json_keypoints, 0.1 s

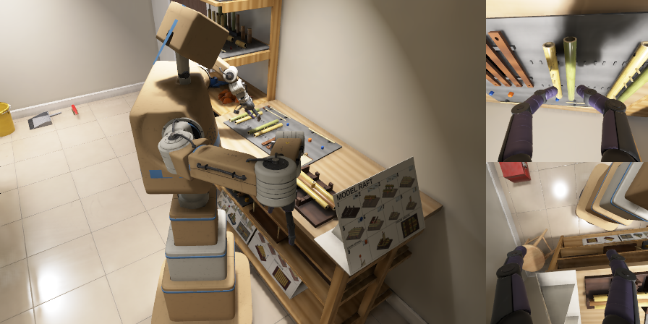R 316 -275 205, -4 -4 -100, -35 94 -3, 126, tips 0 -74 146, 0 74 147. L 294 602 102, 44 20 -88, -58 81 -10, 30, tips 0 24 146, 0 -23 146. Base. Camera 165 -1003 1010, 3 80 -60, 100 -3 1
{"right": {"points": [320.3, -269.5, 324.3, 341.5, -343.0, 206.5, 290.1, -206.3, 202.5], "thumb": [0.0, -74.4, 146.1], "index": [0.0, 73.7, 146.7]}, "left": {"points": [241.6, 578.2, 207.2, 279.9, 622.3, 99.4, 308.6, 581.9, 104.6], "thumb": [0.0, 23.6, 146.3], "index": [0.0, -22.8, 146.2]}, "base": [0.0, 0.0, 0.000]}

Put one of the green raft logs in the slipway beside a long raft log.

{"right": {"points": [320.6, -269.5, 324.1, 341.7, -342.9, 206.2, 290.3, -206.2, 202.4], "index": [0.0, 73.6, 146.8]}, "left": {"points": [237.7, 580.2, 205.2, 275.6, 624.6, 97.4, 305.0, 584.2, 102.8], "thumb": [0.0, 24.0, 146.3], "index": [0.0, -22.4, 146.4]}, "base": [-0.1, -0.1, 0.000]}
